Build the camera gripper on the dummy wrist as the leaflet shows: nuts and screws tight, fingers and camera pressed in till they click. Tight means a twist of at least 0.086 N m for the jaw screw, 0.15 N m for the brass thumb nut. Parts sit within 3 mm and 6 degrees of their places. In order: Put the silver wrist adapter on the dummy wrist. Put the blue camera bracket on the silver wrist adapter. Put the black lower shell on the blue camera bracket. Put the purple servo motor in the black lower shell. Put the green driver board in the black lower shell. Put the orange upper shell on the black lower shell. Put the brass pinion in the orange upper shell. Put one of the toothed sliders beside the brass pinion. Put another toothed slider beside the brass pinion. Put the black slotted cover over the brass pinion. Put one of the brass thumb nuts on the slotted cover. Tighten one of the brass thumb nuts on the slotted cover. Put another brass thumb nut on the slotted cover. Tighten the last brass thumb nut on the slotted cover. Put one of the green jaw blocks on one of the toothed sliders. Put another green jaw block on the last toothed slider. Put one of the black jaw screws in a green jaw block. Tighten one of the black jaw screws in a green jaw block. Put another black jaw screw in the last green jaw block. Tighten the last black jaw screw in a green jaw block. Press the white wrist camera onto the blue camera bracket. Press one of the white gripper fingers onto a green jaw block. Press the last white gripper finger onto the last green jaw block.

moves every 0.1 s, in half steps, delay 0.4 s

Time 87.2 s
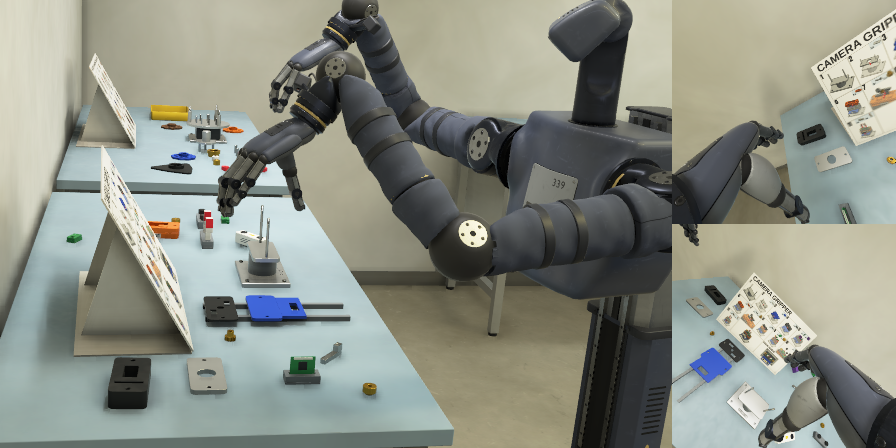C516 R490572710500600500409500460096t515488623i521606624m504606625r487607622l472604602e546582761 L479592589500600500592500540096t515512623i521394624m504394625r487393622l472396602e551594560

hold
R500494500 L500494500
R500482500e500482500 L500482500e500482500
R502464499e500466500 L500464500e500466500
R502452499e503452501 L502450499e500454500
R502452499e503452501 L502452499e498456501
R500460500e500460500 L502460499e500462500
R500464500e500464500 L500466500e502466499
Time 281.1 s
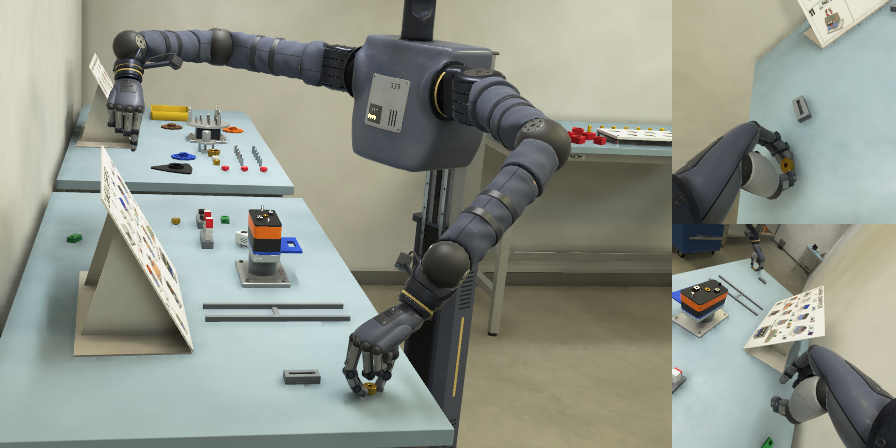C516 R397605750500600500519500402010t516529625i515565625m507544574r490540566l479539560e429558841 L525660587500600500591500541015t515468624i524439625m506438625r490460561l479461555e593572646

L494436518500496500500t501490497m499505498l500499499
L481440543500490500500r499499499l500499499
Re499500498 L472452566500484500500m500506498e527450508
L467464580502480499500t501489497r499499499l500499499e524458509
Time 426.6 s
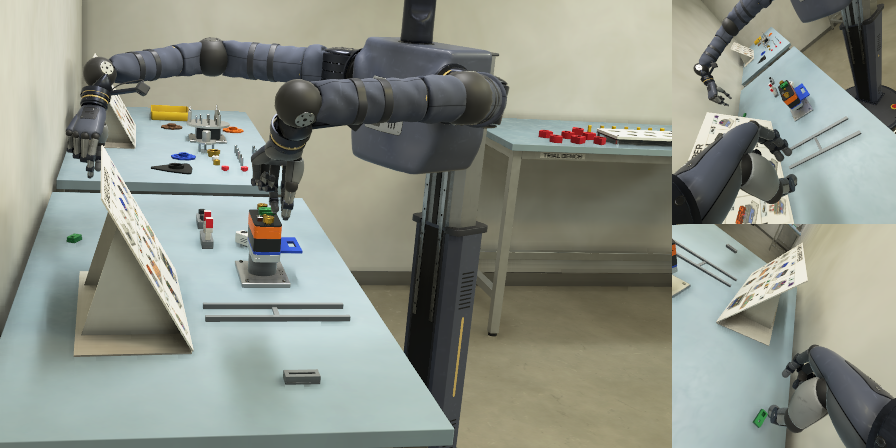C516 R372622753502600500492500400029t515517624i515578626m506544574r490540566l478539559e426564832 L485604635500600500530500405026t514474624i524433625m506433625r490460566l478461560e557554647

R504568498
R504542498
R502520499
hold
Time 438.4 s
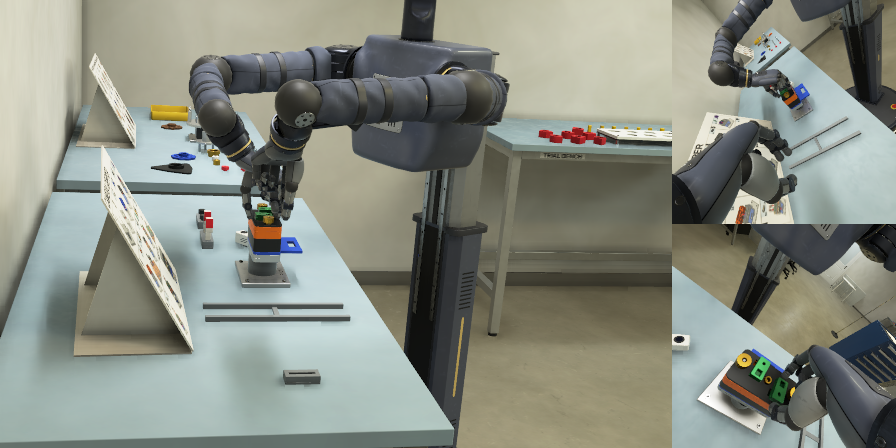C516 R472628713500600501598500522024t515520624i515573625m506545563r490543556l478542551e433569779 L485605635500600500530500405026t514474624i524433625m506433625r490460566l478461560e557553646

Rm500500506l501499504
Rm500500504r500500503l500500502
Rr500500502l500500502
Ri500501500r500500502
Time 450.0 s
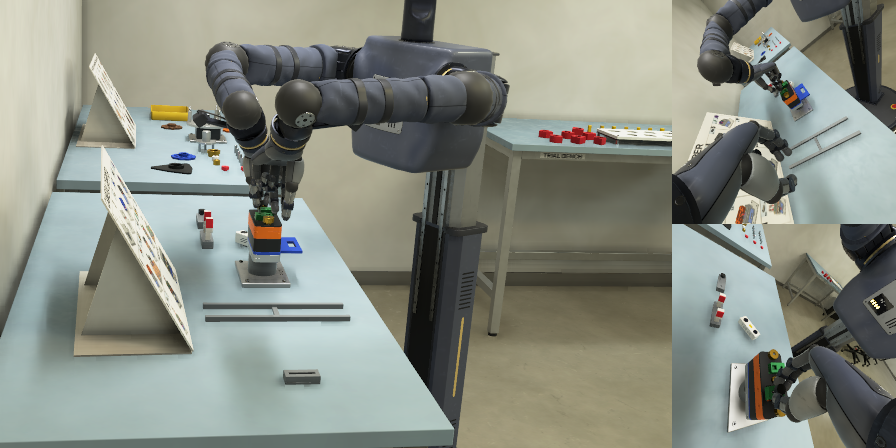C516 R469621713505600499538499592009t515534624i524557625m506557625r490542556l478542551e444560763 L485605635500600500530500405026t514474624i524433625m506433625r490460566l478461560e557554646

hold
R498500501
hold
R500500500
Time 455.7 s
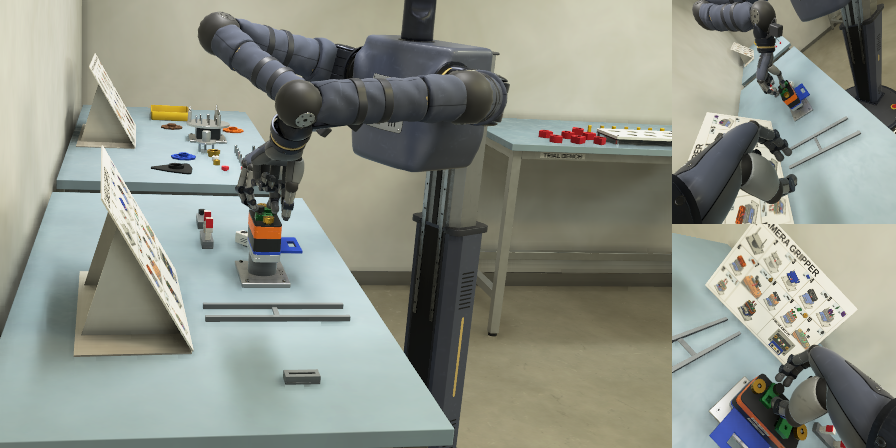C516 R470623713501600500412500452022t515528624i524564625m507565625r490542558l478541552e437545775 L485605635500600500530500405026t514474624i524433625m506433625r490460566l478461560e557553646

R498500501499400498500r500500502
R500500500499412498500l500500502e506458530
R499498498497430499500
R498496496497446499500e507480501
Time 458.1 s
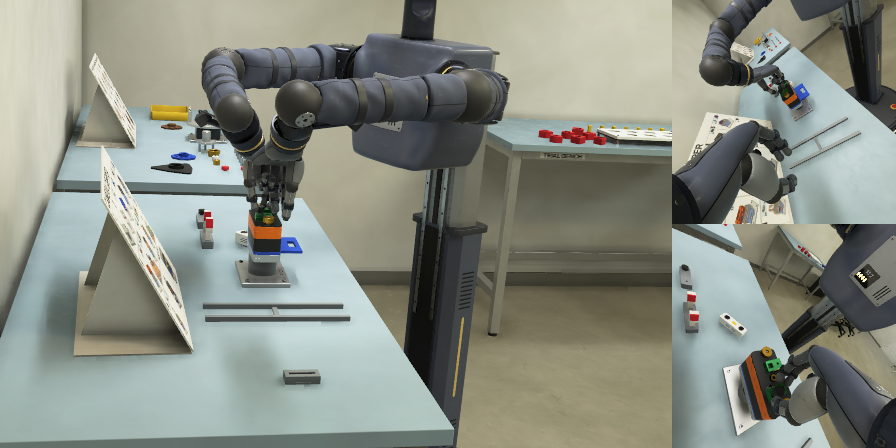C516 R470623713501600499558500581021t515529624i523565625m506565625r490540566l479538559e441563765 L485605635500600500530500405026t514474624i524433625m506433625r490460566l478461560e557553646

Ri500499500
Rt500504500i500495500m500496500
hold
Ri500494500m500495500
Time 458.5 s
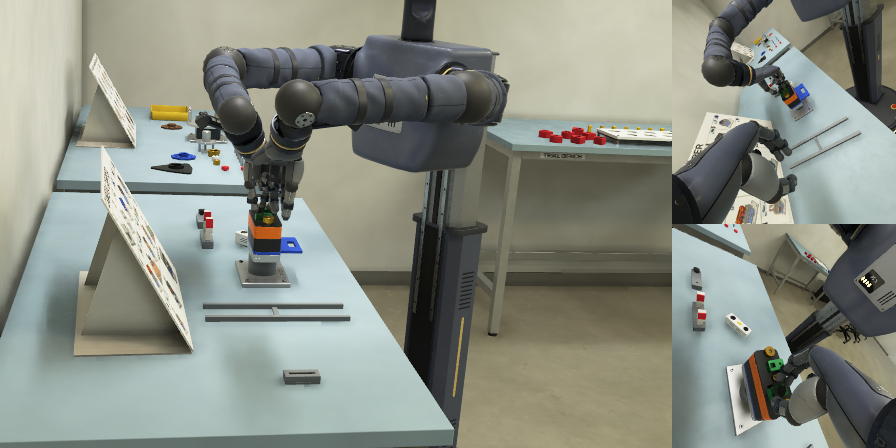C516 R470624713501600500555500584021t515529624i523565625m506565625r490540566l479538559e442563764 L485604635500600500530500405026t514474624i524433625m506433625r490460566l478461560e557553646

Rt500504500i500494500m500495500
R500500500500502500500i500494500m500495500
R500500500500506500500t500499500i500494500m501500500
R500500500500526500500t500503499i500498499m500499499
R500500500500550500500t501509497i499497498m500496498r500500498l500501499
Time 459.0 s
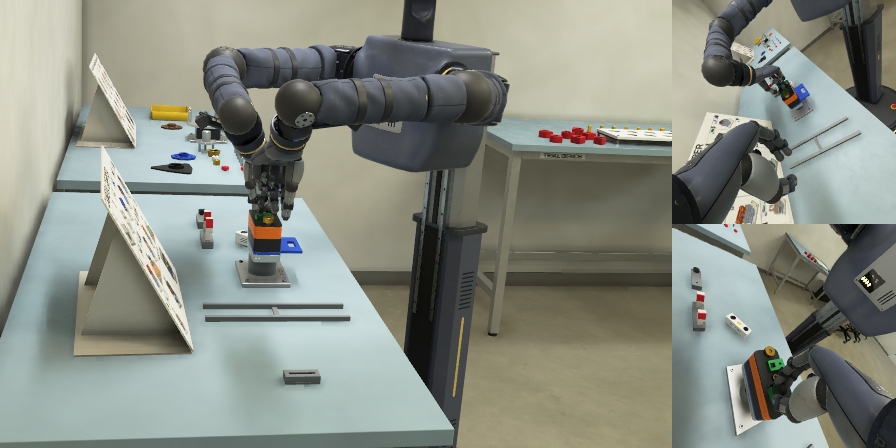C516 R470624713501600500555500584013t515532624i523559626m506561625r490540566l479538559e442563764 L485605635500600500530500405026t514474624i524433625m506433625r490460566l478461560e557553646

R499500503500578500500t502512497r500500497l501500497e464502553
R497500503500600500500i499497498m500495498l501501497
R497500503500612500500i499495498m500494497r500500497e452496590
R499500503499616498500t502511497i499494498m500493497r500500497l501501498
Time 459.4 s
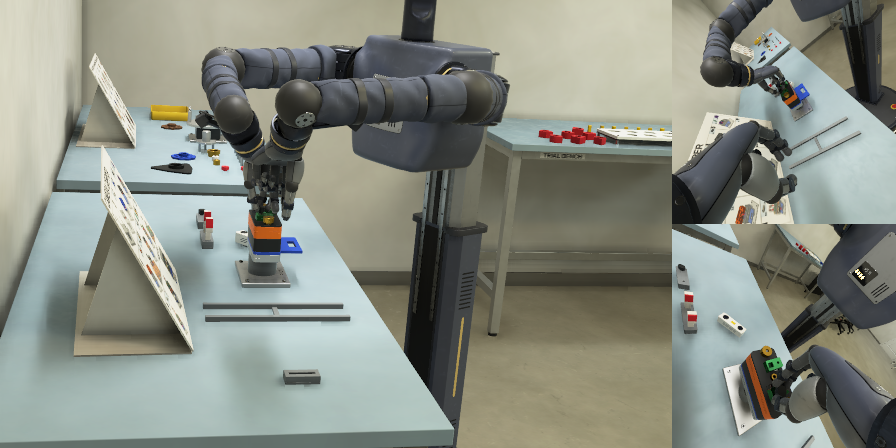C516 R470624712500600500566500575011t515532624i524555626m506560625r490540566l479539559e441563765 L485605635500600500530500405026t514474624i524433625m506433625r490460566l478461560e557553646

R501500502499616498500t502512496l500500498e464480598
R501500502500614500500t502513495m499493497r500500497l500500498
R499498503498604501500i498494498l500500498
R501498502497594499500t501513496m499492497r500501497l500501498e494440553
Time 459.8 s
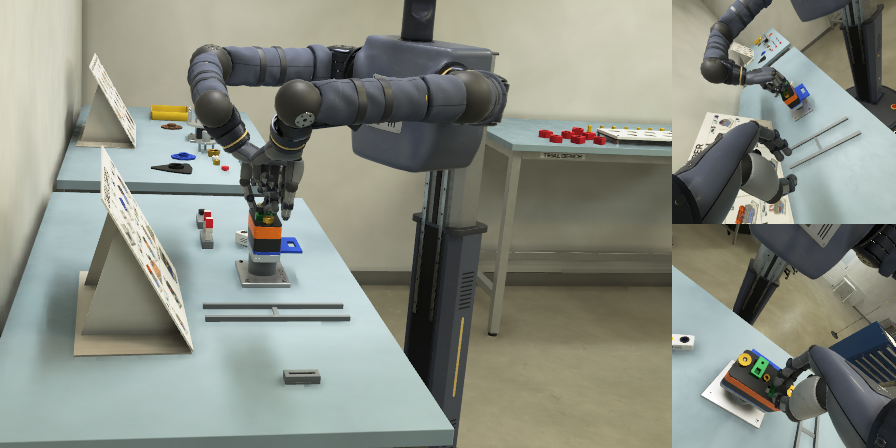C516 R469624713500600500599500512009t515534624i524555625m506559625r490540562l479540556e433563779 L485604635500600500530500405026t514474624i524433625m506433625r490460566l478461560e557553646

R501500502497582499500l500501498
R500500500498570501500e521398498
R500498500500558500500r500501498l500501499
R501498502502548499500m500493497l500501499e531418476
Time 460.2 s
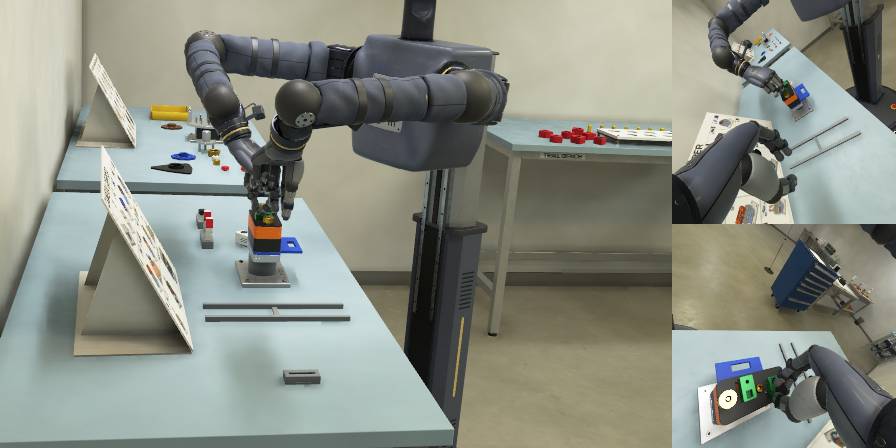C516 R469624713500600500578500437008t516535624i524555625m506559625r490540559l479540553e427557797 L485605635500600500530500405026t514474624i524433625m506433625r490460566l478461560e557553646

R501500502502544499500t501509498i499496499m500495498e513468490
R501500502500550500500r499501499e492520506
R499500503500560500500t501509497
R498500501500576500500t501511496i499495498m500494498
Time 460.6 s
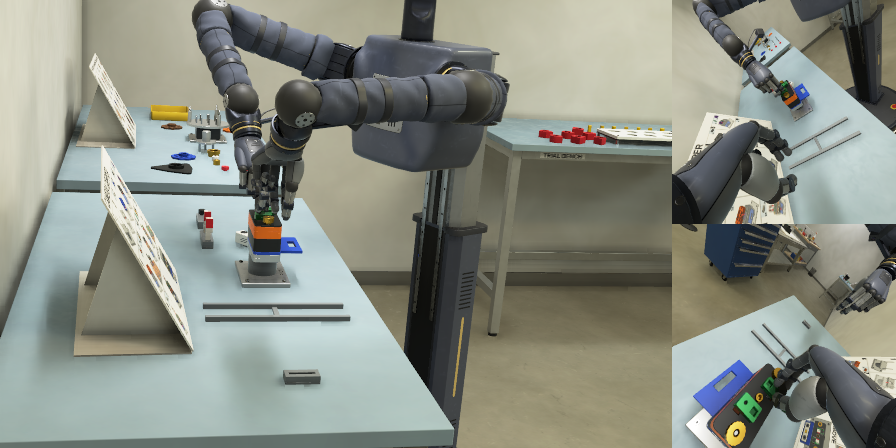C516 R470624713500600500539500408008t515534624i523555625m506559625r490542557l478541552e430538799 L485605635500600500530500405026t514474624i524433625m506433625r490460566l478461560e557553646

R499500498500592500500t501512496r500501500e498540464
R502500495498602501500t501514496i499494498m500493497
R502500495501610502500t501513496m500492497e524518409
R503500497501608502500
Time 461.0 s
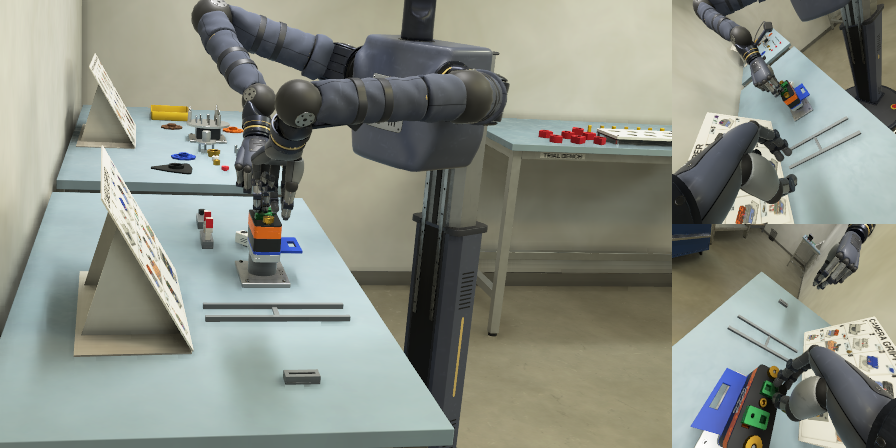C516 R470624714501600501500501400008t515534624i523555626m506559625r490542556l478542551e430538798 L485604635500600500530500405026t514474624i524433625m506433625r490460566l478461560e557553646

R502500499501600502500e536512411
R503500501500584500500
R503500501502566499500
R501500502503546501500e521506463
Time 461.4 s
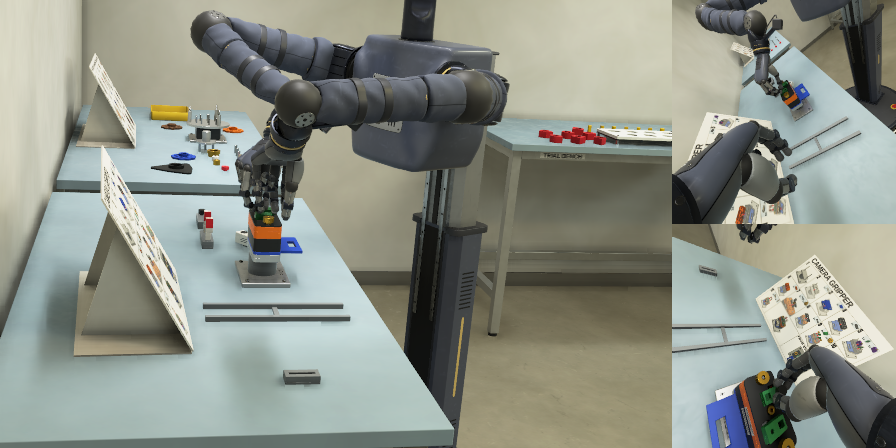C516 R470624713501600500431500427008t515534624i524555625m506560626r490543556l478542551e431545787 L485605635500600500530500405026t514474624i524433625m506433625r490460566l478461560e557553646

R501500502503530501500
R503500501502516499500
hold
hold
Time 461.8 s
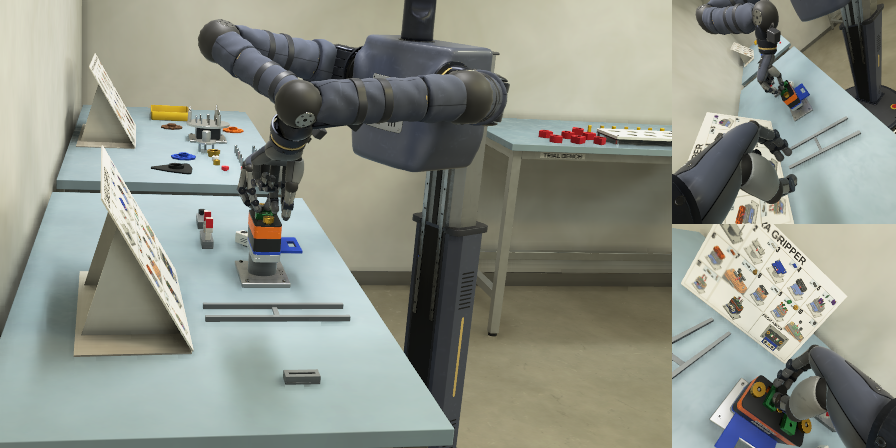C516 R470624713500600499403500475008t515534624i524555626m506559626r490543556l478542551e438549772 L485605635500600500530500405026t514474624i524433625m506433625r490460566l478461560e557553646

hold
Rt501506498i499497499m500496498
Rt500499500i500501500m500501500
Rt500498500i500502500m500502500
R501500502500498500500t500498500i500503500m500503500
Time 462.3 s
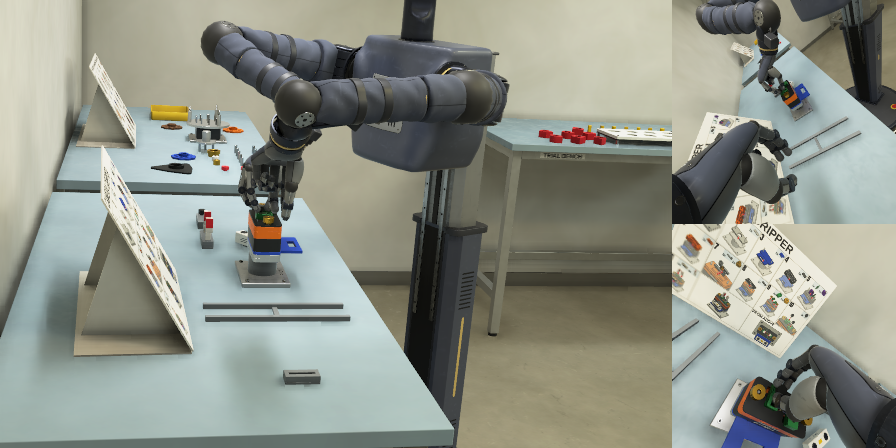C516 R470624713500600500401500485008t515534624i524555626m506559626r490543556l478542551e440549769 L485605635500600500530500405026t514474624i524433625m506433625r490460566l478461560e557553646

R497498503500494500500t500497500i500504500m500504500
R495496504500488500500t500495500i500509500m500505500r500498502l500499502
R495492504500468500500t500498500m500502500r500497504l500499503
R499490503500444500500t500499500i500505500r500498507l501497504
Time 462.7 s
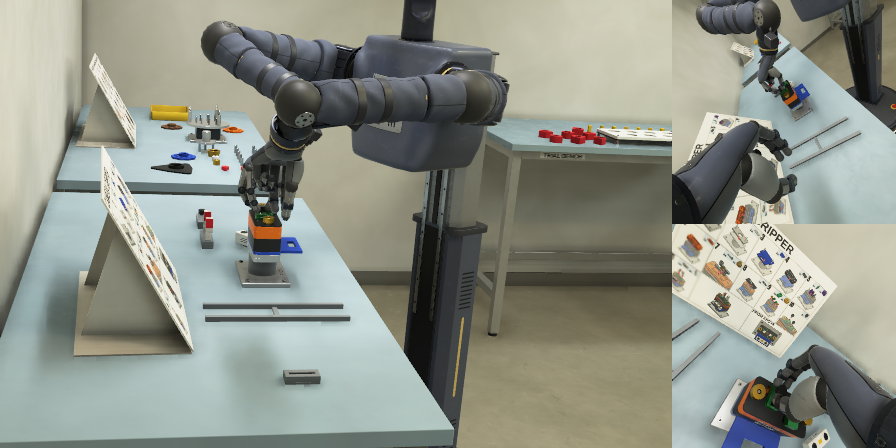C516 R470624713500600500401500485011t515533624i524556626m506561626r490543556l478542551e440549769 L485605635500600500530500405026t514474624i524433625m506433625r490460566l478461560e557553646

R499490503500418500500i500501500l501499505e470474567
R499492503500400500500r500500504e462478590
R499494503499390498500r500500502l500500503e463486603
R499498503497388499500r500500502
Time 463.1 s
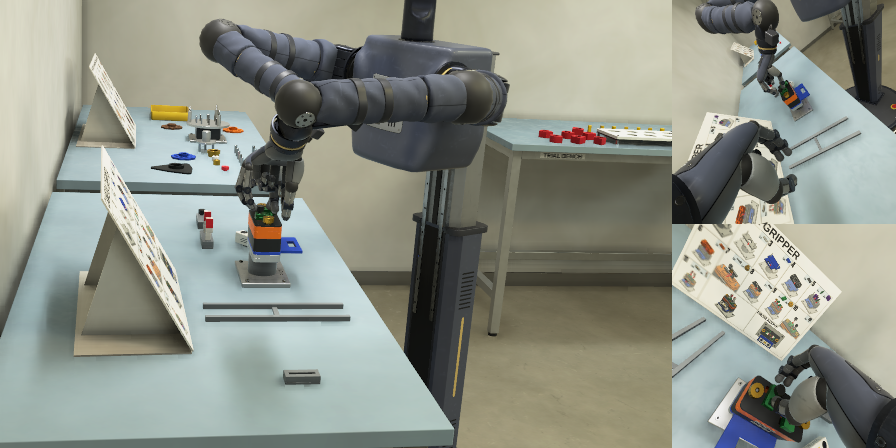C516 R470623713500600500404500473021t515529624i524564626m506566626r490541558l478541553e438548772 L485605635500600500530500405026t514474624i524433625m506433625r490460566l478461560e557553646

R499498503497396499500r500500502l500500502e483486581
R498500501499408498500
R499498498499422498500
R499498498499436498500
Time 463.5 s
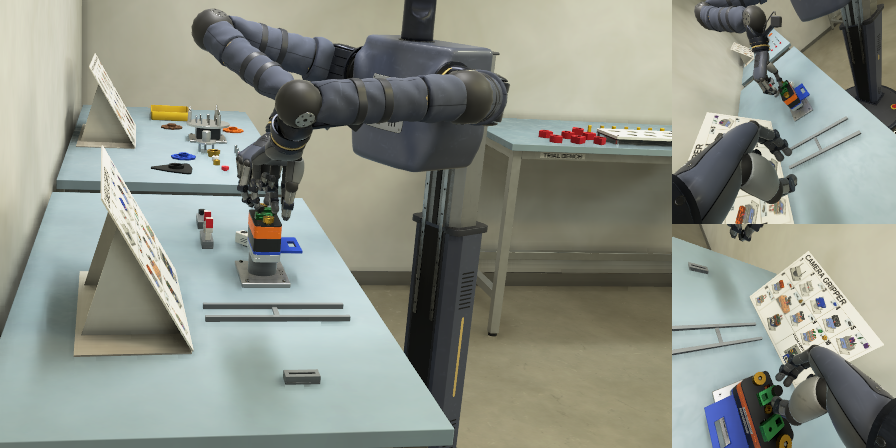C516 R470622714500600501443501418021t515529624i524565626m506565625r490540564l479540558e431544789 L485605635500600500530500405026t514474624i524433625m506433625r490460566l478461560e557553646

R499498498497446499500
R497500499498450501500e492524508
R497500499500448500500e480562515
R498500501500440500500
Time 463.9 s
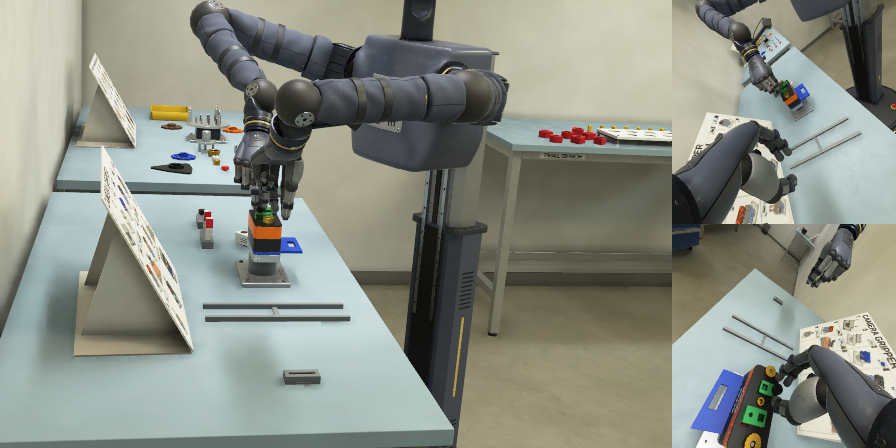C516 R469622714500600501508501400021t515529624i524565626m506565625r490540566l478539559e429540801 L485605635500600500530500405026t514474624i524433625m506433625r490460566l478461560e557553646

R498500501500428500500e485590496
R500500500500412500500
R502500499499398498500
R501500497499390498500e515546424
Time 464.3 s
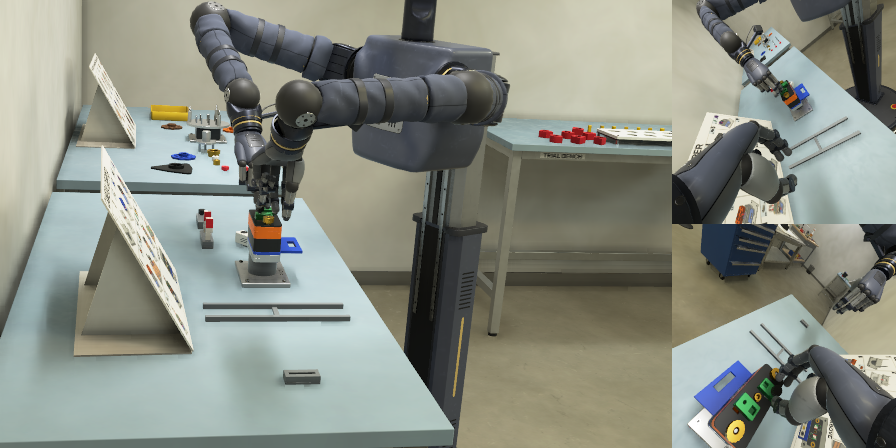C516 R469621714500600500545500411021t515529624i524565626m506565625r490540566l478539559e428543802 L485605635500600500530500405026t514474624i524433625m506433625r490460566l478461560e557553646

R501502497500388500500
R501500497499386503500e534510403
R502500499499388503500
R502502499501396502500e544486409
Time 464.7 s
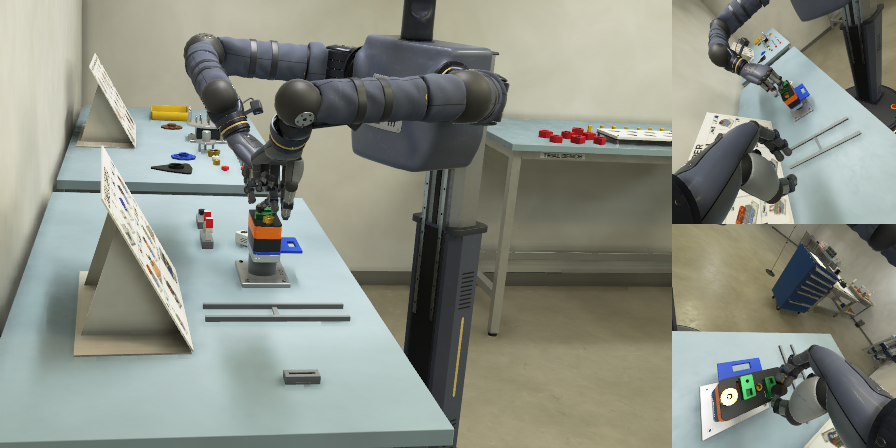C516 R469621714500600500589500454021t515529624i524565626m506565625r490540566l478539559e426561797 L485604635500600500530500405026t514474624i524433625m506433625r490460566l478461560e557553646

R501506497501410502500
R499508498500428504500e535488444
R498512501502446504500e525494463
R498508501502464504500
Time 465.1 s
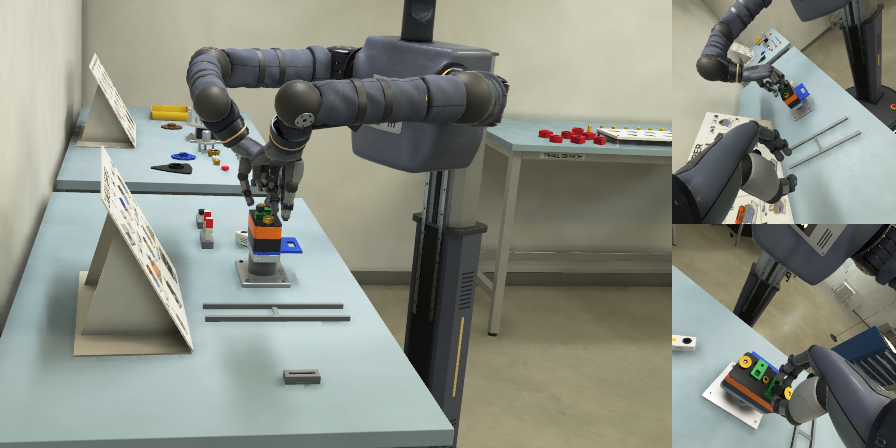C516 R469621713501600499594499534021t515529624i524565626m506565625r490540566l478539559e433565778 L485605635500600500530500405026t514474624i524433625m506433625r490460566l478461560e557554646

R500506500501480502500
R500504500499492503500
hold
R498500501500500500500
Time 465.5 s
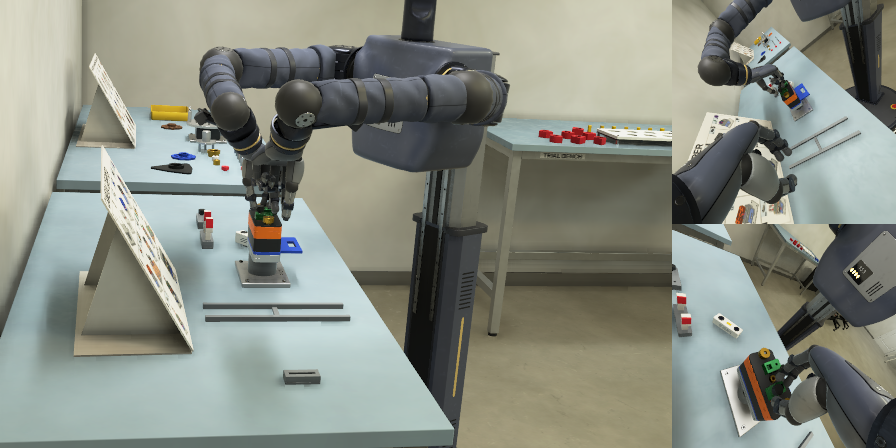C516 R469623713501600500562499578021t515529624i524565626m506565625r490540566l478539559e441563766 L485605635500600500530500405026t514474624i524433625m506433625r490460566l478461560e557553646

hold
hold
Rt500504500i500494500m500495500
hold
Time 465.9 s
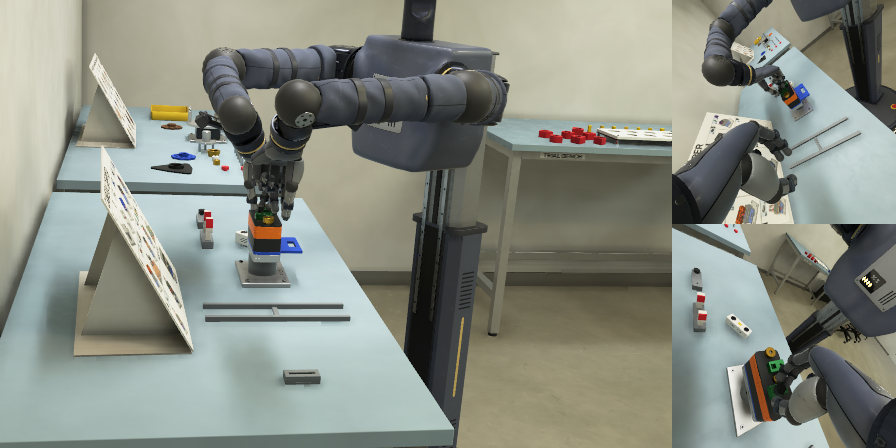C516 R469624713500600500555500584021t515529624i524565626m506565625r490540566l478539559e442563765 L485605635500600500530500405026t514474624i524433625m506433625r490460566l478461560e557553646

Rt500504500i500494500m500494500
Rt500504500i500494500m500494500
R500500500500502500500t500504500m500494500
R500500500500506500500t500504499i499497499m500498499
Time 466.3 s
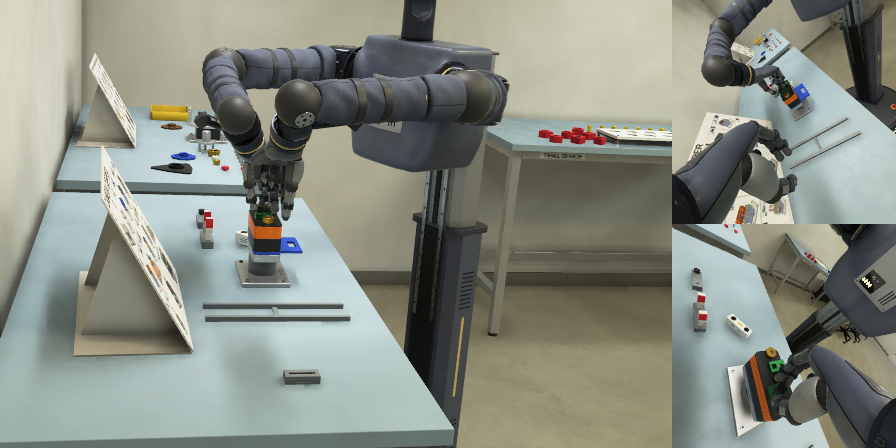C516 R469624713501600500555500584020t515530624i524564626m506564626r490540566l478539559e442563765 L485605635500600500530500405026t514474624i524433625m506433625r490460566l478461560e557553646

R500500500500526500500t501510497i499496498m500496497r500500497l501500498
R500502500500550500500t502515495i498494497m500494496
R498502501500578500500t502514495r500500497l501500497e466502552
R499500503500602500500t502515495i498492497m499492496r500500497
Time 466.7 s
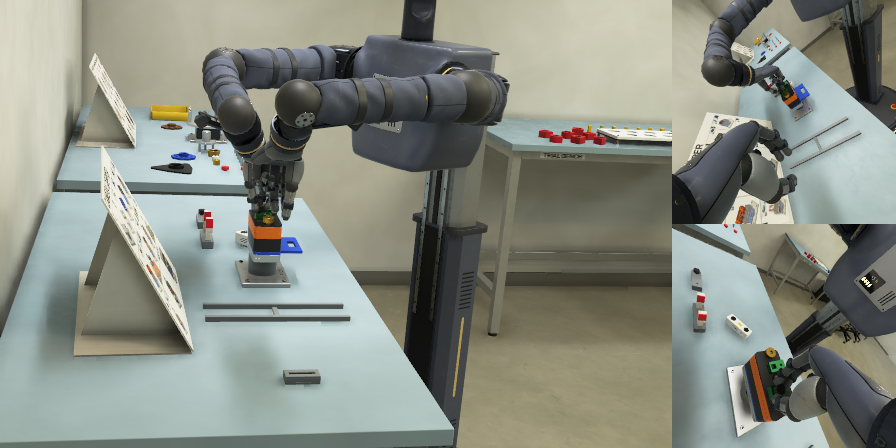C516 R469624713501600500555500583011t515532625i524558626m506558626r490540566l478539559e442563765 L485605635500600500530500405026t514474624i524433625m506433625r490460566l478461560e557553646

R499498503500614500500t502514496l501500498e452498592
R499500503499616498500r500500497l500500498
R498500501497616499500e465482600 Le500496500
R500500500498614501500m500492497r500501497l500500498
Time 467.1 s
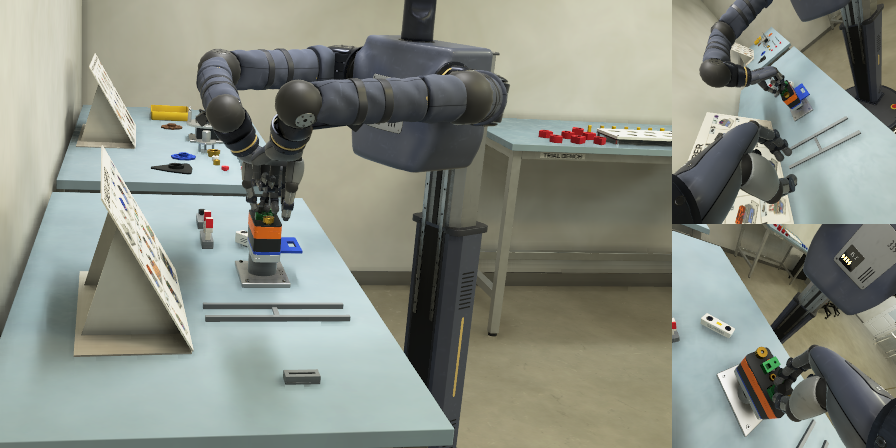C516 R469624713500600500581500559009t515534624i524558625m507559625r490540563l479540557e438564771 L485605635500600500530500405026t514474624i524433625m506433625r490460566l478461560e557554646

R500500500500606500500e484452574
R503500501499596498500t503514495r500501497l500501498e496426552
R500500500497582499500
R500500500498566501500e516412502
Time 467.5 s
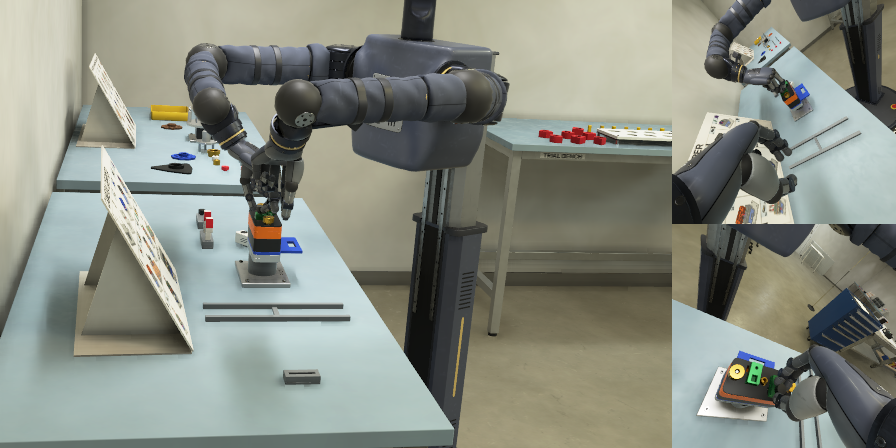C516 R469624713500600500598500479008t514534624i524557625m506558625r490540560l479540555e428563790 L485605635500600500530500405026t514474624i524433625m506433625r490460566l478461560e557553646

R500500500500556500500r500501499l500501499
R501500502500548500500e524430481
R503500501500546500500e507480497
R503500501502554499500e490526507
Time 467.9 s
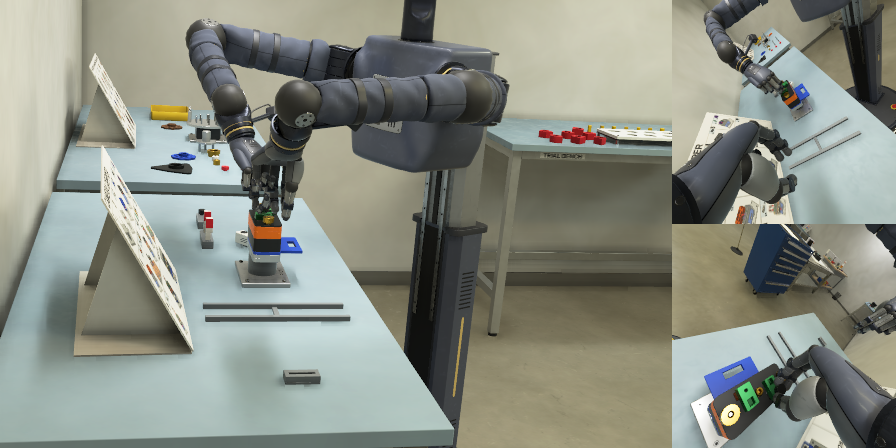C516 R469624713500600500560500420008t514534624i524557625m506558625r490541557l478540552e427549801 L485605635500600500530500405026t514474624i524433625m506433625r490460566l478461560e557553646

R498500501500566500500
R497500499500580500500
R499498498498592501500e501534461
R503498497500604500500
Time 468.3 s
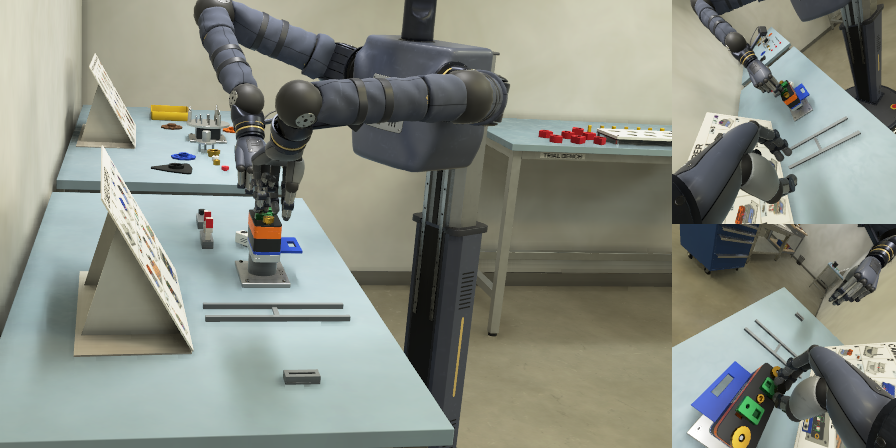C516 R470624713500600500527500404008t514534624i524557625m506558625r490542556l478541552e431536799 L485605635500600500530500405026t514474624i524433625m506433625r490460566l478461560e557553646

R502500495500610500500e527516406
R501500497501608502500
R502500499501598502500e536514411
R502500499503580501500
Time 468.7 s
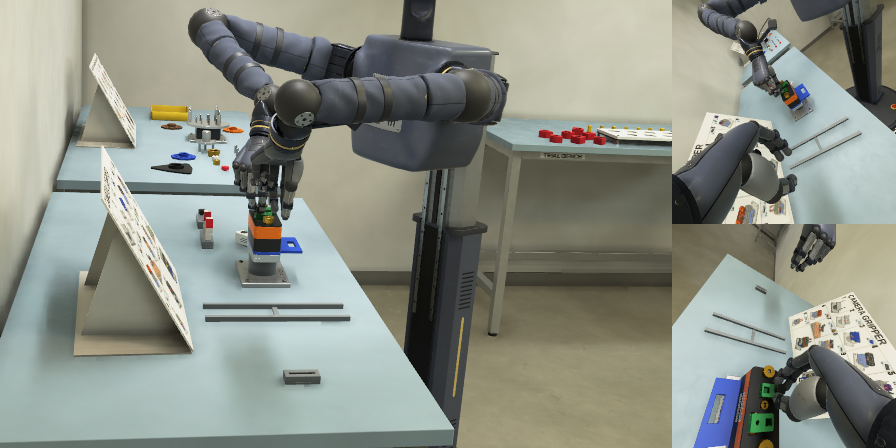C516 R469624714501600500472500404008t514534624i524557625m506558625r490542556l478541552e429545796 L485604635500600500530500405026t514474624i524433625m506433625r490460566l478461560e557553646

R502500499503564501500
R501500502502544499500e522502465
R501500502502526499500
R501498502501514502500e510490487
